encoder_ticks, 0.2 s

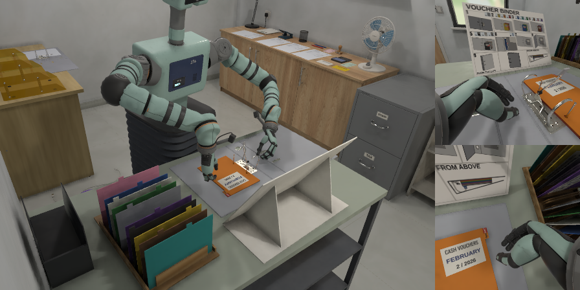R joints 95 68 -100 100 122 -74 137, 494 -213 898, -22 62 -76, 28 -70 -65, 15, tips 12 26 104, 17 53 105, 3 53 105. L joints 39 50 -48 107 63 -37 71, 486 69 838, -12 -70 -70, -99 17 0, 13, tips 13 -26 105, 18 -52 105, 4 -53 105. Torso joints 229. Base. Camera 1146 -902 1601, -58 62 -53, 72 70 3
3134,2825,915,3189,3434,1202,3610,15,12,26,104,17,53,105,3,53,105,2491,2618,1497,3268,2762,1624,2861,13,13,-26,105,18,-52,105,4,-53,105,229,0,0,2048

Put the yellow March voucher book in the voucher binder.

3190,2841,919,3179,3448,1107,3548,15,12,25,104,17,53,105,3,53,105,2491,2618,1497,3268,2761,1623,2862,14,12,-26,105,18,-52,106,4,-53,105,229,0,0,2048
